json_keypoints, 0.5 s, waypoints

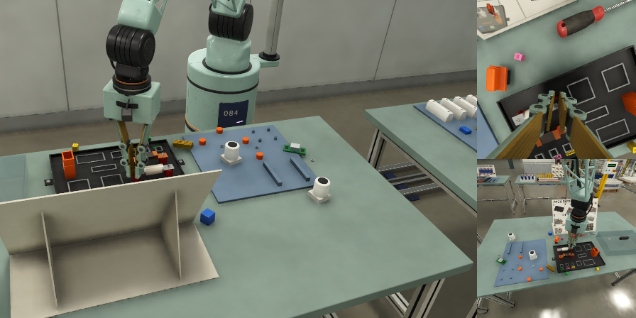R 628 -501 856, 0 0 -100, -51 -86 0, 9. Base. Camera 1671 -719 1617, -74 37 -56, 38 92 10
{"arm": {"points": [627.9, -501.1, 975.9, 635.2, -488.4, 855.9, 620.2, -513.8, 855.9]}, "base": [0.0, 0.0, 0.000]}

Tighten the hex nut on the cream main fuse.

{"arm": {"points": [619.1, -508.5, 975.8, 629.2, -505.0, 855.9, 609.7, -511.1, 855.8]}}
